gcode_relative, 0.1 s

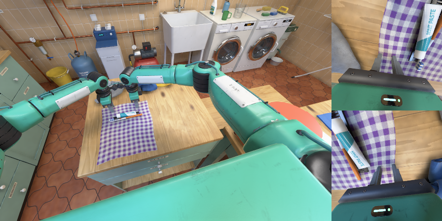R 684 7 834, 0 0 -100, 100 0 0, 31. L 690 154 833, 0 -1 -100, -100 0 0, 30. Base. Camera 130 -20 1430, 59 -17 -78, -28 -96 0

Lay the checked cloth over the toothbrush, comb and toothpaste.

T1 G91 G1 X-0.1 Y-0.1 Z-0.6
T2 G91 G1 X0.2 Y0.3 Z-0.7 A0.0 B0.0 C0.0 S29.6
